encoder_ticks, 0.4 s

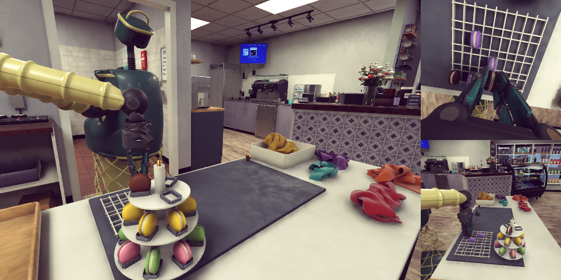R joints 124 59 54 125 101 75 76, 593 -270 906, 0 1 -100, -28 -96 -1, 21. Torso joints 557. Camera 1190 -568 1180, -66 71 -24, 73 68 2
3460,2723,2660,3473,3192,2907,2908,21,557

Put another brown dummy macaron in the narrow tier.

3476,2664,2687,3336,3264,2945,2991,0,556
